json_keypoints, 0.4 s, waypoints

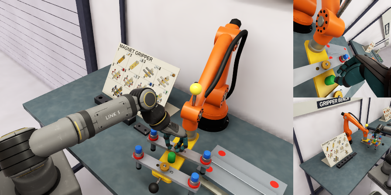R 465 -231 206, -3 0 -100, 76 -64 -2, 11, tips 13 26 105, 18 48 106, 3 51 105. Base. Camera 105 -602 782, 45 67 -60, 83 -55 1
{"arm": {"points": [468.5, -230.7, 325.7, 453.6, -221.1, 206.0, 476.9, -240.8, 205.5], "thumb": [12.9, 26.3, 104.8], "index": [17.6, 48.3, 105.9], "middle": [3.3, 50.5, 105.4]}, "base": [0.0, 0.0, 0.000]}

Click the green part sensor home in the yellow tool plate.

{"arm": {"points": [468.4, -230.6, 325.8, 457.5, -224.3, 206.0, 472.9, -237.4, 205.6], "thumb": [13.0, 35.3, 104.9], "index": [17.6, 41.8, 105.4], "middle": [3.3, 42.6, 105.5]}, "base": [0.1, 0.1, 0.000]}
